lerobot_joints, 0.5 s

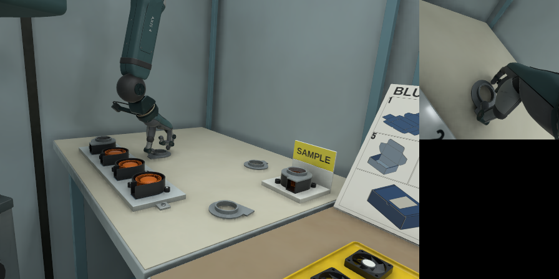R joints 20 80 114 -52 0, 450 -129 9, 2 -1 -100, 94 -34 2, 32, tips 14 15 108, 15 80 109, 6 43 69. Torso joints 914. Base. Camera -354 -562 286, 92 31 -24, 33 -94 5
{"j1.pos": 20.3, "j2.pos": 80.1, "j3.pos": 113.6, "j4.pos": -51.8, "j5.pos": -0.4, "grip.pos": 33, "thumb_x.pos": 14.4, "thumb_y.pos": 14.8, "thumb_z.pos": 107.7, "index_x.pos": 15.4, "index_y.pos": 79.8, "index_z.pos": 109.5, "middle_x.pos": 6.3, "middle_y.pos": 43.2, "middle_z.pos": 69.0, "t1.pos": 913.5, "forward.pos": 0.0, "left.pos": 0.0, "turn_left.pos": 0.0}

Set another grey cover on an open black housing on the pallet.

{"j1.pos": 20.4, "j2.pos": 78.9, "j3.pos": 113.2, "j4.pos": -50.2, "j5.pos": -0.2, "grip.pos": 34, "thumb_x.pos": 15.4, "thumb_y.pos": 13.6, "thumb_z.pos": 108.7, "index_x.pos": 15.0, "index_y.pos": 80.0, "index_z.pos": 109.6, "middle_x.pos": 6.3, "middle_y.pos": 43.2, "middle_z.pos": 73.2, "t1.pos": 913.5, "forward.pos": 0.0, "left.pos": 0.0, "turn_left.pos": 0.0}
